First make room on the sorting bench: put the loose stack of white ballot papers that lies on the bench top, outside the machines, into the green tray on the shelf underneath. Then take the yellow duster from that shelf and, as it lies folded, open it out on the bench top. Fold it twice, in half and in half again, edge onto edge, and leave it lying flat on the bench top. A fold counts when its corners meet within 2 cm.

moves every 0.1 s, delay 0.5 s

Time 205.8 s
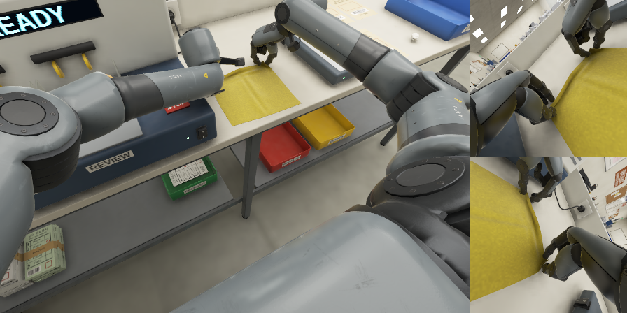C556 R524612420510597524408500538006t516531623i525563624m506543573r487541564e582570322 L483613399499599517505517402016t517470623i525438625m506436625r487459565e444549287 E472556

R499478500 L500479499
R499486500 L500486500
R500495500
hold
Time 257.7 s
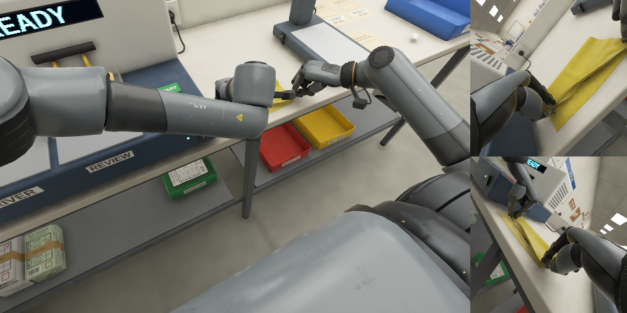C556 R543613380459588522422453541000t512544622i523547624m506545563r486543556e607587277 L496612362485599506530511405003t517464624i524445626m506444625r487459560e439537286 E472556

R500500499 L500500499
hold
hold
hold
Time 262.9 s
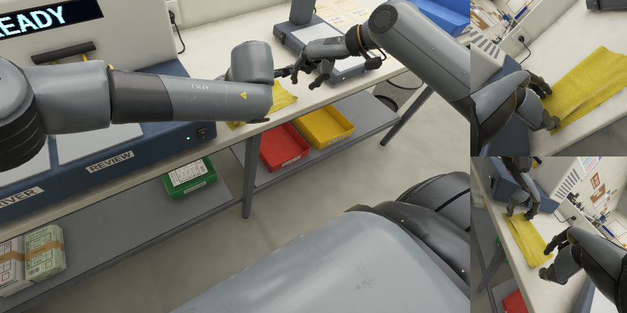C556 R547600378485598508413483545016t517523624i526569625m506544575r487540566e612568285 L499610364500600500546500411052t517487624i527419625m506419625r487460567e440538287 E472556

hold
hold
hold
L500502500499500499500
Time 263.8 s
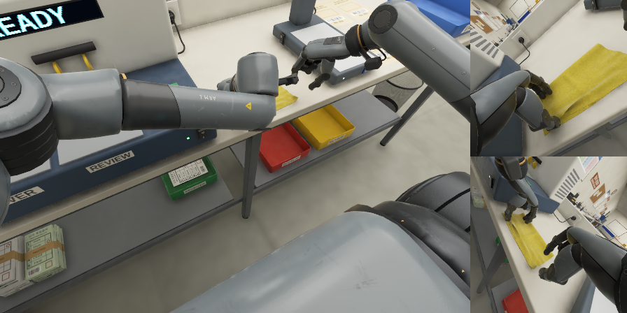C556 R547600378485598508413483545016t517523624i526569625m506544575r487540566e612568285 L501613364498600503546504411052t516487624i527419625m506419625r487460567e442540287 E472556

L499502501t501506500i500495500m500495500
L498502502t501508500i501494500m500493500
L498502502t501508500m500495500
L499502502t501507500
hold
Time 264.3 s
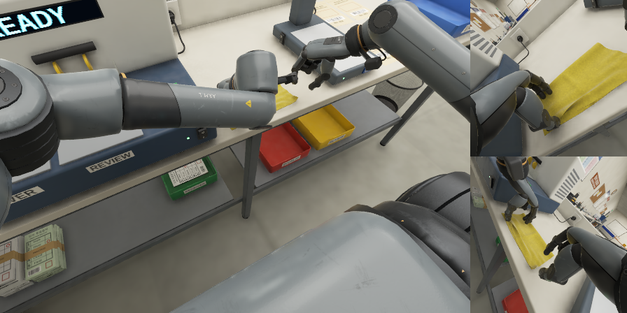C556 R547600378485598508413483545016t517523624i526569625m506544575r487540566e612568285 L501614364499600502546502411052t516487623i527419625m506419625r487460567e443541287 E472556

L500502501
Lt500502500
hold
Lt500501500
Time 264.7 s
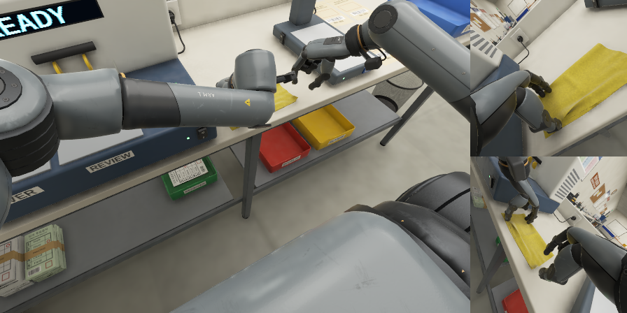C556 R547600378485598508413483545016t517523624i526569625m506544575r487540566e612568285 L500614365499600502546502411064t517494624i527413625m506413625r487460567e442541287 E472556

hold
L500500499t500500499m500498500
L500492499t500499500
L499481500e498487499
L499470497501502500500t500499501m500501500e491480497
L499462493502505500500t500498500m500501500e486476496
L498457490502507501500
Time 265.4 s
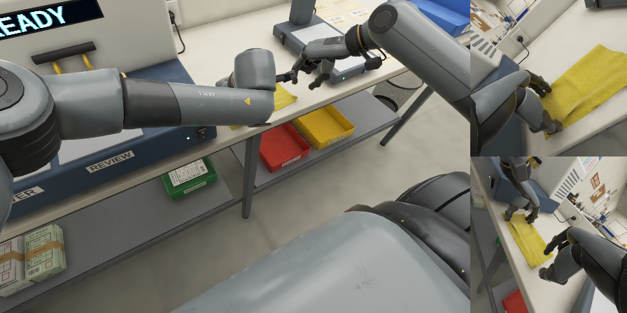C556 R547600378485598508413483545016t517523624i526569625m506544575r487540566e612568285 L500614366499600502546502411066t517496623i527413625m506414625r487460567e443541287 E472556

L497454488503508502500
L495456486503509502500
L492461485503510501500e476476488
L487471484503513501500
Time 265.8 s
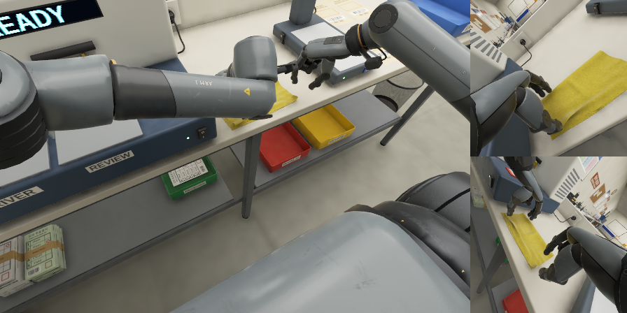C556 R547600378484598508413483545016t517523624i526569625m506544575r487540566e612568285 L500606365499600502545502411066t517495624i527413625m506412625r487460567e441536286 E472556

L482478483503516500500
L478485482502517500500
L475488482502517500500
L475489482502517500500
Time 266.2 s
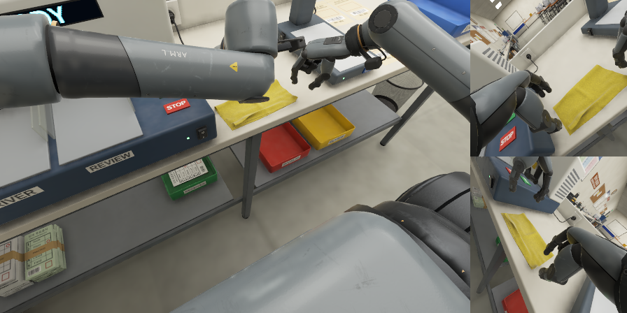C556 R547600378484598508413483545016t517523624i526569625m506544575r487540566e612568285 L498587360498600507534507406064t517493623i527413625m506413625r487460567e432525283 E472556

L475489482503517500500e463496471
L475488482503517500500
L477489483502516500500
L486494490501510500500
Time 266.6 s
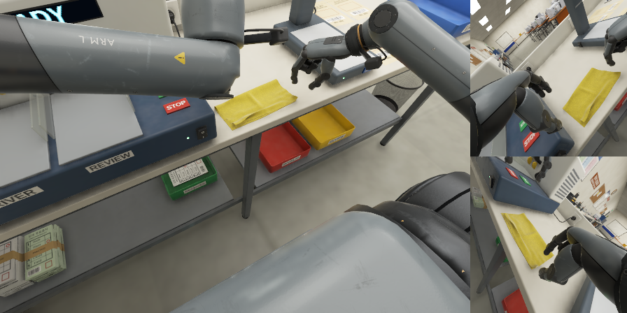C556 R547600378484598508413483545016t517523624i526569625m506544575r487540566e612568285 L491577353499599512513512402064t517493623i527413625m506413625r487460567e416519276 E472556

L495499497
hold
hold
hold
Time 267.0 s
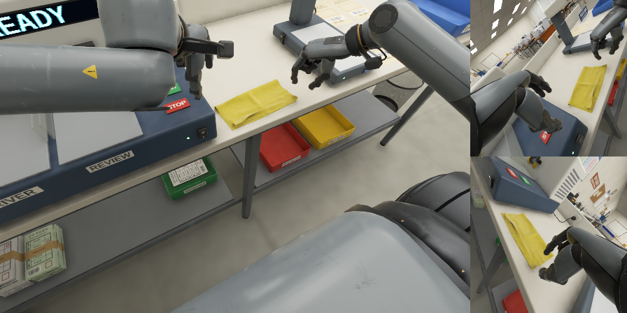C556 R547600378484598508413483545016t517523624i526569625m506544575r487540566e612568285 L481572345502599517487517402064t517493623i527413625m506413625r487460567e400518263 E472556

Rt499493501i501510500m500501505r500500501
Rt499474501i502526498m500513524r500502515
Rt500457495i504544491m500547539r499526541
Rt501451483i505547483m500577527r495562545
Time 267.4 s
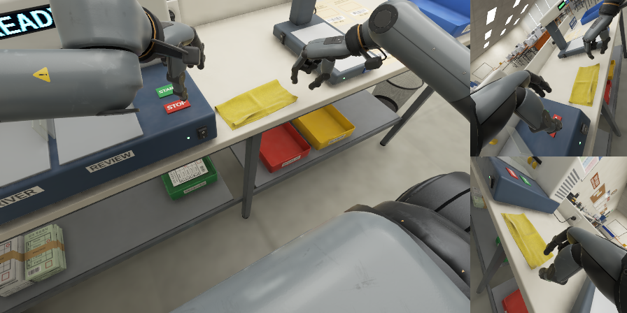C556 R547600378484598508413483545016t517523624i526569625m506544575r487540566e612568285 L477570343504598517479518404064t517493623i527413625m506413625r487460567e395518258 E472556

Rt501465484m500573507r493586519
Rt500481487i502518488m500544492
Ri501507495
Rr499509494
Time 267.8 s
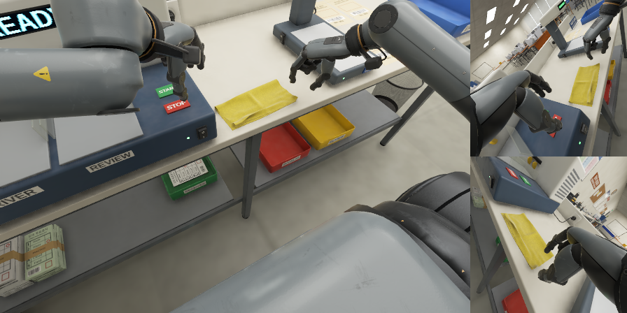C556 R547600378485598508413483545032t516515625i527580625m506546583r487540570e612568285 L477570343504598517479518404064t517493623i527413625m506413625r487460567e395518259 E472556

Rt500498497
hold
R499500500500499500500t500502502i500496503m500498503r500498502
R493499500500493498500t500506506i499491507m500492507r501492507
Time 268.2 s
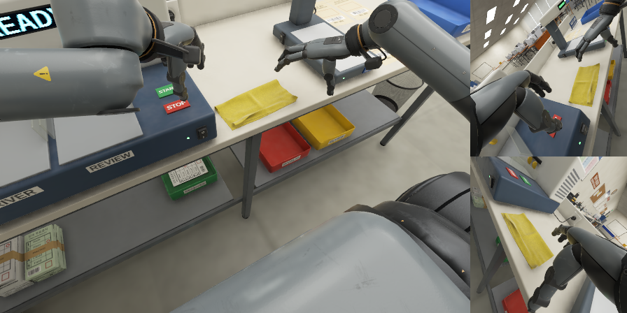C556 R547600378485598508413483545096t517470614i531627609m506627610r480621610e612568285 L477570343504598517479518404064t517493623i527413625m506413625r487460567e395518259 E472556

R487499499499486497500t500509508i499492507m500492507
R484499499499483496500t500503502i500499500m500500499r501495504 L500500500
R484499500499483496500t500501500i500499501m500499501r500499501e491489523
R484499500499483497500t500503502i500496503m500496503r500497503
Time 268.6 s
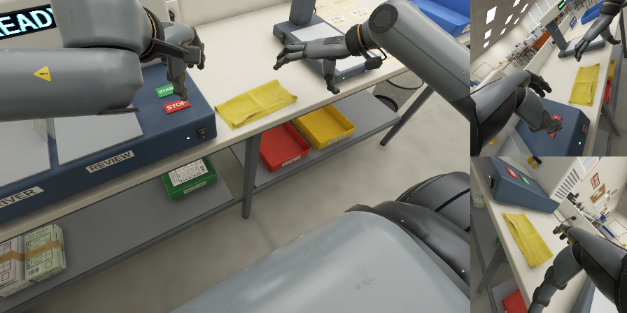C556 R547600378485598508413483545096t517463606i532630606m506631607r480630604e612568285 L477570343504598517479518404064t517493623i527413625m506413625r487460567e395518259 E472556

R484499499499484497500i500498502m500498502
R484500498500484497500t500499500i500499501m500499501r500498501
R483502498499483497500t500501501i500499500r500499500
R482505498499483497500i500497502m500498501
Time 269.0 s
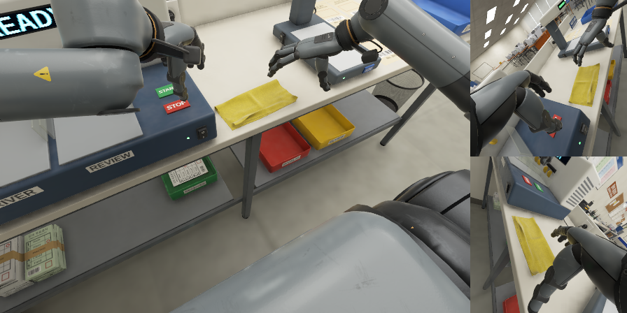C556 R542600378488599504404487527096t517470612i531623612m506625612r480623611e610566291 L477570343504598517479518404064t517493623i527413625m506413625r487460567e395518259 E472556

R480506498499483498500t500499500i500498502m500498502
R480507497498483498500t500500501i500501499m500499500
R480508497498483498500t500504503i500498501m500498501
R480509497499483498500t500501500i500499500m500499500
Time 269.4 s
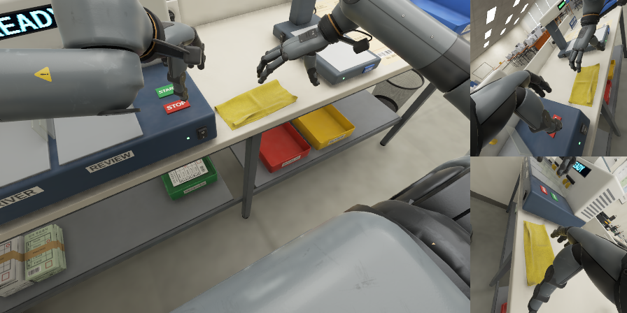C556 R535600377493600501400493502096t517471614i531621614m506623615r481620613e605564301 L477570343504598517479518404064t517493623i527413625m506413625r487460567e395518259 E472556

R480508497499483498500t499497498i500497503m500496503r500497503
R480508497499483497500i500501500m500500501r500500501
R481507497499485497500t500499499
R488504498499491499500r500501499
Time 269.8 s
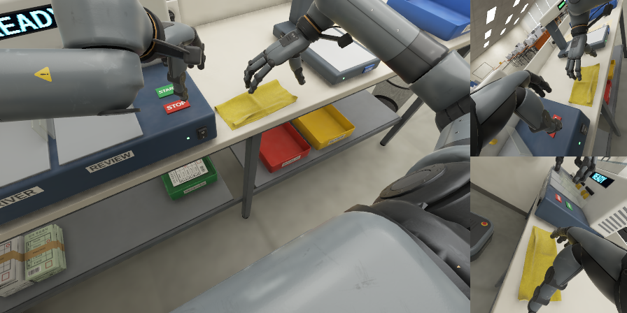C556 R527603376497600496403496476096t517474616i531619615m506621616r481620613e597567311 L477570343504598517479518404064t517493623i527413625m506413625r487460567e395518259 E472556

hold
R500500500500499500500
hold
hold
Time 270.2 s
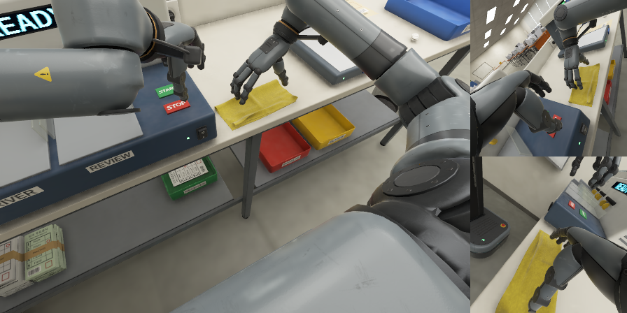C556 R519607375502600494412499452096t517474616i530618616m506619617r481619614e586571319 L477570343504598517479518404064t517493623i527413625m506413625r487460567e395518259 E472556

R500507500501501500500 L499500500
R500514500
R501516499501500501500
R500514499
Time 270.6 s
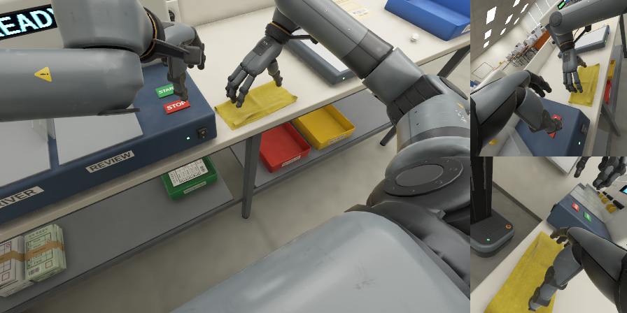C556 R516608375503600493415499447096t517475616i531619616m506620617r481619613e582572321 L477570343504598517479518404064t517493623i527413625m506413625r487460567e395518259 E472556

R500511500
R500509500
hold
hold
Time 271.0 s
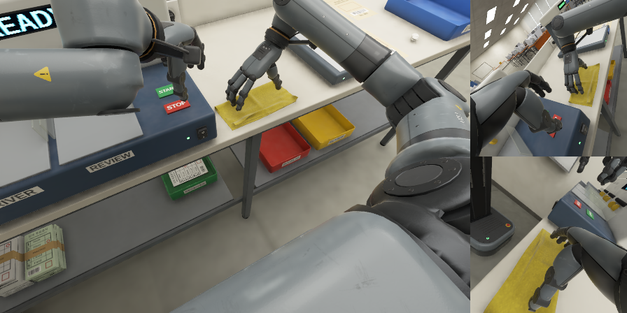C556 R517611375503600494415499448096t517475616i531619616m506620617r481620613e582573321 L477570343504598517479518404064t517493623i527413625m506413625r487460567e395518259 E472556

hold
hold
R500501502500508500500t500498499m500500499
R501501505500516500500e511497494
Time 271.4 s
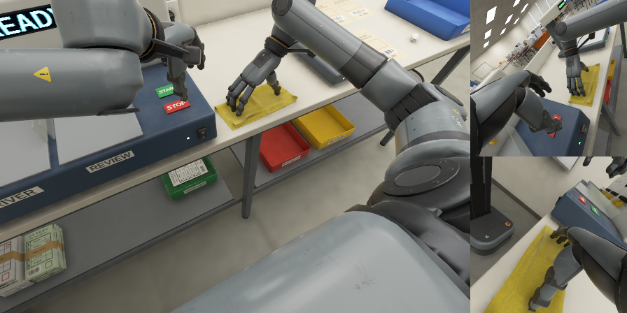C556 R517616375502600495415499448096t517475616i531619616m506620617r481619613e582575320 L477570343504598517479518404064t517493623i527413625m506413625r487460567e395518259 E472556

R501501506500518501500
R501501506500519501500t500498499
R501501506500519500500
R501501506500519500500t500498499
R501501505500518501500t500498499m500500501
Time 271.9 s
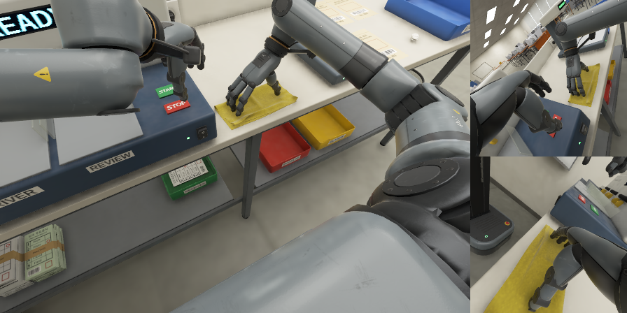C556 R517616375502600495413499451096t517475616i531619616m506620617r481620613e583575319 L477570343504598517479518404064t517493623i527413625m506413625r487460567e395518259 E472556

R501501504500518501500
R502501504500519500500
R502501504500519500500
R502501503500519501500
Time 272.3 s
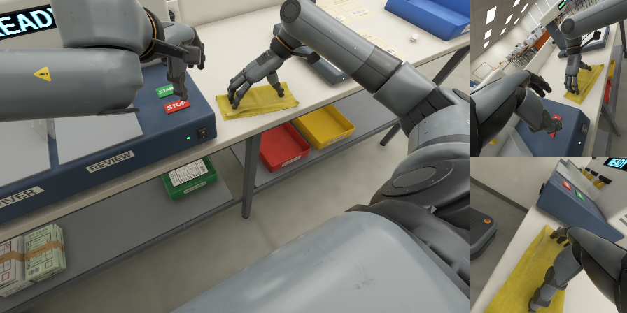C556 R517616378501600495403500477096t517474616i531619616m506620616r481619613e588574316 L477570343504598517479518404064t517493623i527413625m506413625r487460567e395518259 E472556

R502501503500517500500
R501501501500511500500m500499500
hold
Rt501500500
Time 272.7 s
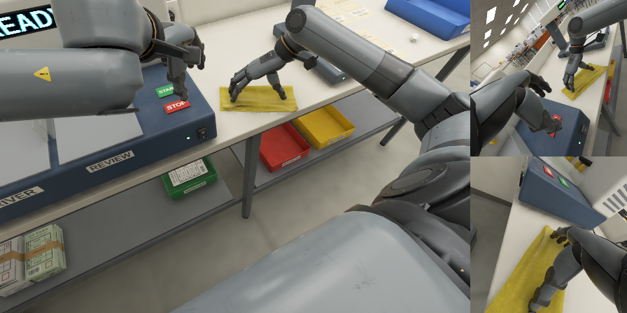C556 R517616380499600495400499505096t517473615i531619616m506621617r481619613e593573312 L477570343504598517479518404064t517493623i527413625m506413625r487460567e395518259 E472556

hold
R501501500500501500500t500501500
R502501501500507500500e505495497
R502501501500514500500
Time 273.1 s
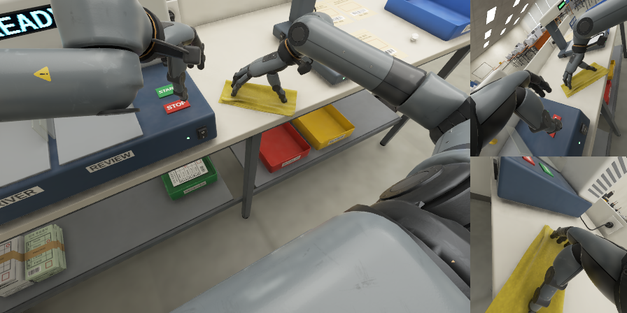C556 R518616381497600496404499528096t517472615i531619616m506620617r481619613e597572309 L477570343504598517479518404064t517493623i527413625m506413625r487460567e395518259 E472556

R503502501500517500500
R504502500500517500500
R504502500500517501500
R504502500500518501500t501497499
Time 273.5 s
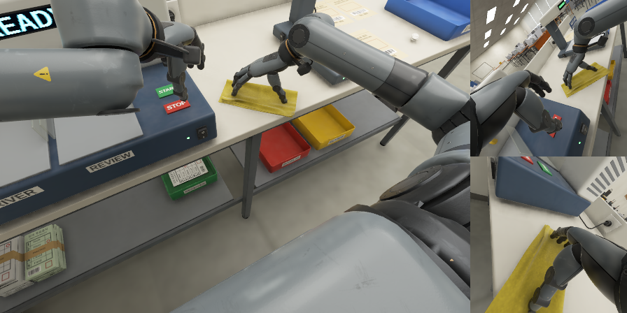C556 R518616381497600496405499530096t517474615i531619616m506620616r481619613e597572308 L477570343504598517479518404064t517493623i527413625m506413625r487460567e395518259 E472556

R504502499500518500500
R504502498500517500500t501498499
R504501498500517500500
R505501498500518500500
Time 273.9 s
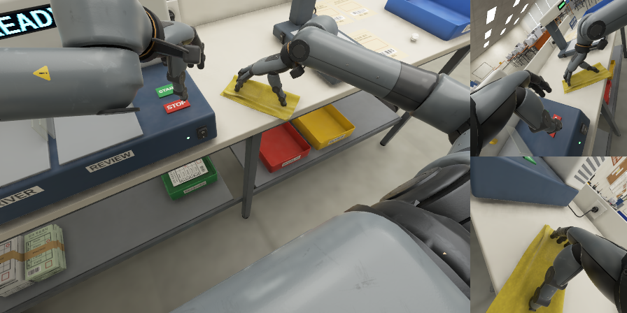C556 R520616382497600496415499553096t516475616i531619616m506620616r481619613e601569305 L477570343504598517479518404064t517493623i527413625m506413625r487460567e395518259 E472556

R505501499500518500500
R505501499500516500500
R503501499500510500500
Rm500500501
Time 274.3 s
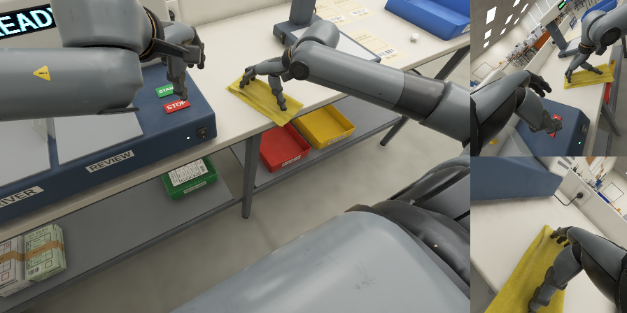C556 R521616381495600497431499573096t517472615i531619616m506620616r481619613e604567302 L477570343504598517479518404064t517493623i527413625m506413625r487460567e395518259 E472556

Rt500500499
hold
Rt500500499
Rt499497498
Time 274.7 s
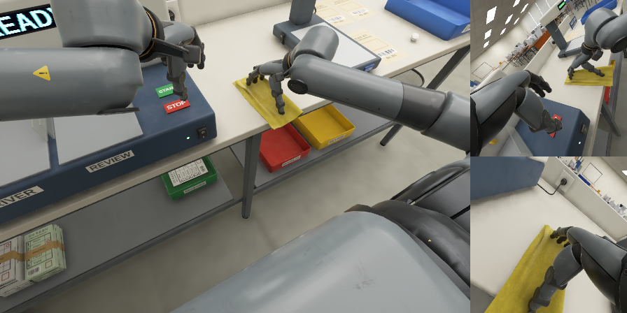C556 R523616381495600499451498587096t517473615i531619616m506620616r481619613e605569299 L477570343504598517479518404064t517493623i527413625m506413625r487460567e395518259 E472556

Rm500499500
Rt499495498
Rt499495497
hold
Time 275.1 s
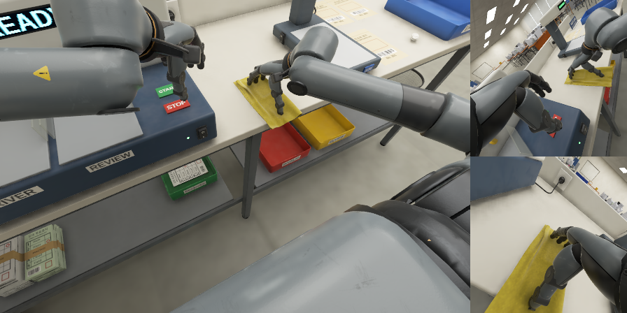C556 R523615381495600499452499588096t518476617i531619616m506620617r481619613e605570299 L477570343504598517479518404064t517493623i527413625m506413625r487460567e395518259 E472556

hold
Rt500501501i500497501m500498500r500496502
Rt500506504i500495502m500497501r501494504
R501495499t500510505i500493503m500496501
R501487498t500510505
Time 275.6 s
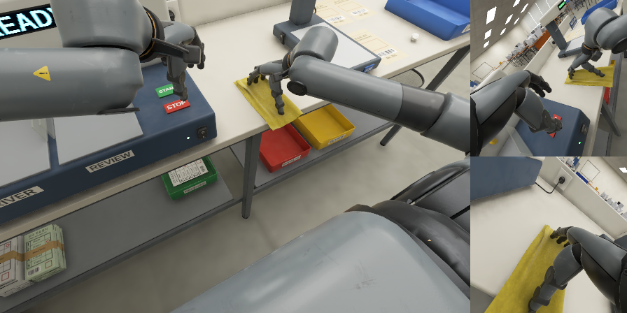C556 R523616381495600499452499588096t517472615i531619616m506620617r481619613e605570299 L477570343504598517479518404064t517493623i527413625m506413625r487460567e395518259 E472556

R501482498t500507503m500498501
R501480498t500494497i501507497m500504499r499506496
R501486499m500504499
R500494500
